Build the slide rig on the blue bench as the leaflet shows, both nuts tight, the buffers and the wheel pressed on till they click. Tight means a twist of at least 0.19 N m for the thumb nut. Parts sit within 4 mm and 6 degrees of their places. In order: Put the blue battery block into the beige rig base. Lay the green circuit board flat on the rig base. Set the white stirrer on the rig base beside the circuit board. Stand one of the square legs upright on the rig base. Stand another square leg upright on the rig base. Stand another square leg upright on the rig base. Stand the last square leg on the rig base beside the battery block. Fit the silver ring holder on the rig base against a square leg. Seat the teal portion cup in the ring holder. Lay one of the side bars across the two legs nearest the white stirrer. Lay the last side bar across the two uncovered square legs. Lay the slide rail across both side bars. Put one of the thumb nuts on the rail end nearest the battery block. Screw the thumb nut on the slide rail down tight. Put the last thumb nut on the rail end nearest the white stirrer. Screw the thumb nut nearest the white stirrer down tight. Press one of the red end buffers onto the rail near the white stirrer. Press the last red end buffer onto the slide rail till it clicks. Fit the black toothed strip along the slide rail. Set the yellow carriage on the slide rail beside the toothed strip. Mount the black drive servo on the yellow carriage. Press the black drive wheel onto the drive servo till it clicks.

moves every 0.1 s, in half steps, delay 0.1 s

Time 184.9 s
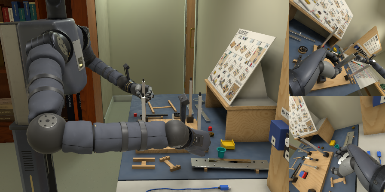C518 R534603460483547587597524506036t515522624i524572625m506573625r490540566l479539560e441567400 L497597557500516401400499500009t517466624i524442625m506442625r490457556l478458551e416569656

Lt500502500i500497500m500497500
L500498500t500503500i500496500m500496500
Lt500505500i500494500m500493500r500501502l500501501
Lt499503500i500495500r500501504l501502505
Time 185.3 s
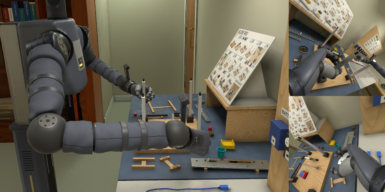C518 R534603460483547587597524506036t515522624i524572625m506573625r490540566l479539560e441567400 L497597557500516401400499500016t517469624i524439625m506438626r490457556l478458551e416569656

Lt499502500l500501503
Lt499501500i500498500m500499500r500501506l501502503
Lt499501500i500499500l501502503
Lt499506500i500494500m500495499r500501505
